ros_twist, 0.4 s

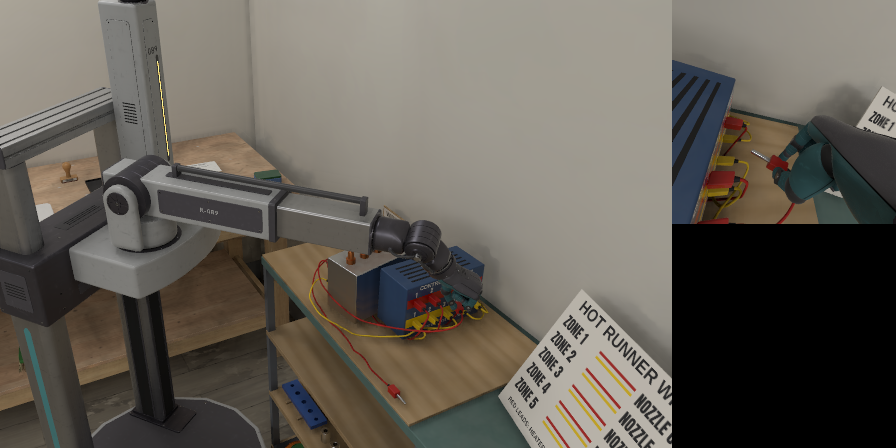R 788 153 991, -11 13 -98, 90 44 -4, 0, tips 15 39 120, 16 63 122, 7 32 70, -8 29 64, -17 31 56. Base. Camera 1029 -1101 1884, -35 80 -48, 91 41 1

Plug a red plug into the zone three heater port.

twist: {linear: {x: -0.002, y: 0.061, z: -0.022}, angular: {x: -0.03, y: 0.01, z: 0.64}}
gripper: {position: 0.000}
thumb: {thumb_x: 0.000, thumb_y: 0.000, thumb_z: 0.000}
index: {index_x: 0.000, index_y: 0.000, index_z: 0.000}
middle: {middle_x: 0.000, middle_y: 0.000, middle_z: 0.000}
ring: {ring_x: 0.000, ring_y: 0.000, ring_z: 0.000}
little: {little_x: 0.000, little_y: 0.000, little_z: 0.000}
cmd_vel: {linear: {x: 0.000, y: 0.000}, angular: {z: 0.000}}
